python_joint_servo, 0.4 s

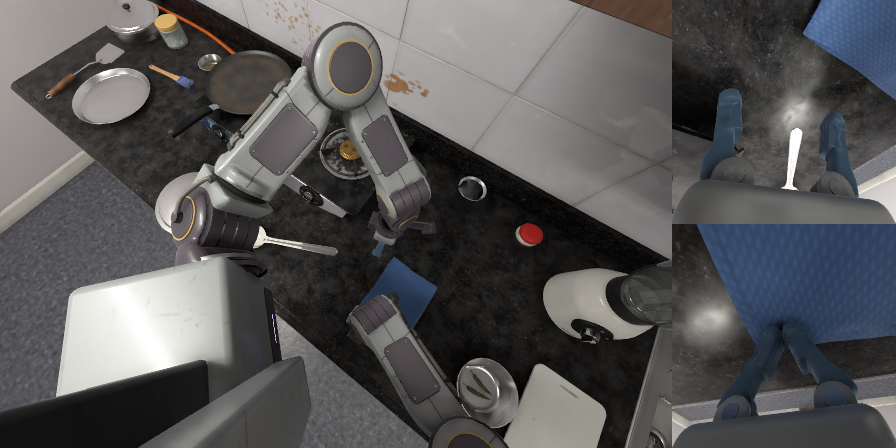R joints 89 -17 58 94 59 3 -20, 238 44 17, 0 0 -100, 64 -76 0, 0. L joints 125 29 27 118 40 -9 -50, 337 230 107, 0 0 -100, -58 -81 0, 71. Torso joints 570. Base. Camera 173 54 737, 8 35 -93, 97 -23 0
right.servo_j([1.546, -0.292, 1.015, 1.643, 1.026, 0.059, -0.346])
right.gripper.move(0.000)
left.servo_j([2.179, 0.515, 0.479, 2.067, 0.690, -0.155, -0.867])
left.gripper.move(0.071)
torso.move(0.570)
base.move(0.000, 0.000, 0.000)

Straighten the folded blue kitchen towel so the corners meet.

right.servo_j([1.539, -0.307, 1.016, 1.643, 1.029, 0.065, -0.331])
left.servo_j([2.180, 0.515, 0.479, 2.068, 0.690, -0.155, -0.867])
